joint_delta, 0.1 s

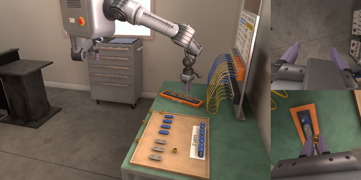R joints 39 64 -66 85 -65 -18 10, 404 -448 940, 0 1 -100, -100 -4 0, 18. L joints 2 5 35 103 10 -107 -44, 361 501 1008, 0 0 -100, 0 -100 0, 94. Torso joints 633. Base. Camera -777 -1092 1539, 66 63 -41, 68 -73 -2

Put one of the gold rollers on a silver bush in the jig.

R524466499422495509457482 L500500501500500500499500 B500500500
